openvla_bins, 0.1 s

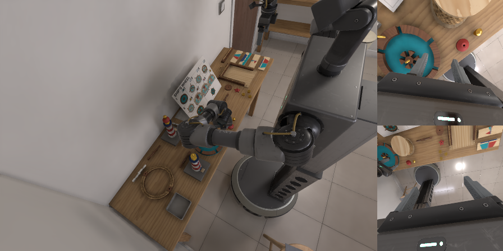R 389 -470 964, 14 53 84, 48 -78 41, 110. L 209 11 1176, 11 31 94, 99 -16 -6, 58. Base. Camera 1118, -14 -53 -84

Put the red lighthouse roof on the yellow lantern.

128 128 128 128 128 128 255 140 123 137 129 127 127 134 128 128 128
